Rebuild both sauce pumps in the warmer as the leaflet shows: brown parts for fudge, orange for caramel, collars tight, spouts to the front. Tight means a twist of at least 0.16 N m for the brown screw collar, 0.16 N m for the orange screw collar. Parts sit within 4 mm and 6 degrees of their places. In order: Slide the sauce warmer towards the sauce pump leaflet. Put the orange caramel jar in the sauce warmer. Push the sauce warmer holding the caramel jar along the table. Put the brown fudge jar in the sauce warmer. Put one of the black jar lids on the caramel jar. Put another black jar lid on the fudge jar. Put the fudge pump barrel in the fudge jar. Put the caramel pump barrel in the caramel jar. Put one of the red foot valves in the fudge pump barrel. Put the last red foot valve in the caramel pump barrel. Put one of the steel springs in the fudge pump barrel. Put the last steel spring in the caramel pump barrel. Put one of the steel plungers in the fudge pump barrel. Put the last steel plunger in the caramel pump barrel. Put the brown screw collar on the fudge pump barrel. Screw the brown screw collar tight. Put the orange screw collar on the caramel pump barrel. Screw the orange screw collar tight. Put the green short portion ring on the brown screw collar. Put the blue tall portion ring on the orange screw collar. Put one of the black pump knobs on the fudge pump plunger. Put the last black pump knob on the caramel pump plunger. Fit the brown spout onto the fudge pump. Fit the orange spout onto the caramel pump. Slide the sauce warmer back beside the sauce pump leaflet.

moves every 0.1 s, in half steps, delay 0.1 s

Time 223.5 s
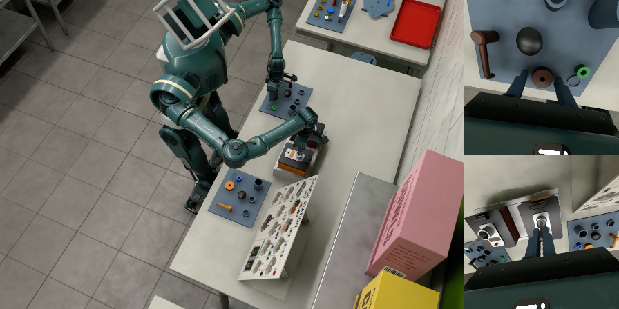C558 R556870483500600500460500408006e491816445 L537913587500600499460500408053e531829656

R501512498 L500506500
R500512500 L498506499
R500500500 L500500500
hold
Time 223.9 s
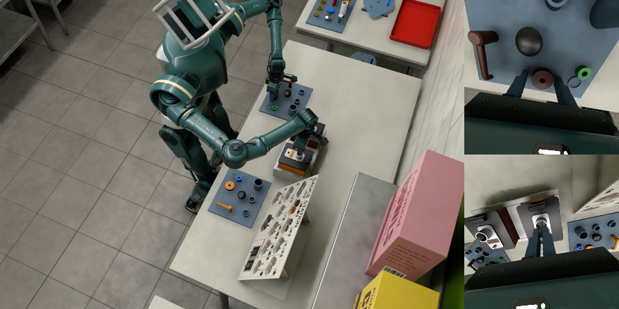C558 R556871483500600499460500408006e491817446 L536914586500600499460500408053e531829655

hold
hold
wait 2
R500502500500500500518 L498500499500500500496
L496502498500500500460
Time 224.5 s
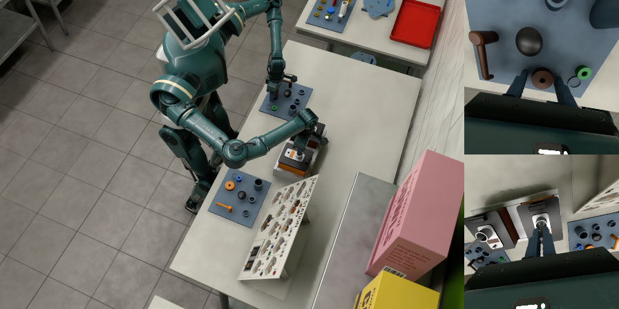C558 R556871483500600500460500408006e491817446 L537914587500600499460500408053e531829656

L498502499500500500460
L500502500500500500460
L500500500500500500490
L500500500500500500490
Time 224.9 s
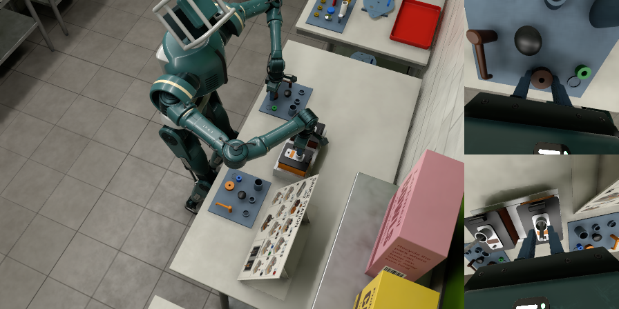C558 R556872483500600500460500408024e491817446 L536914586500600499460500408039e531830655

L500500500500500500490
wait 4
R500486500 L500488500
R499472502 L500472500
R496450500 L501448498
R487438495500500500528 L502428496
